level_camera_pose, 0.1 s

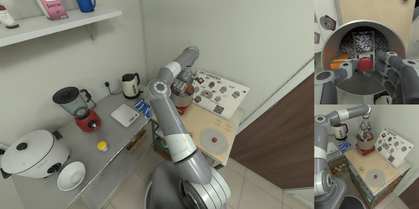R 201 617 691, -3 100 -3, -69 -4 -73, 43, tips 0 -35 176, 30 30 177, 0 32 178, -30 30 178. Base. Camera 1746, 0 76 64, 100 0 0
R550654423497600497431496427043t500500500i500500500m500500500r500500500 B500500500

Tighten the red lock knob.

R550654423497600497441496420044t500499500i500501500m500501500r500502501
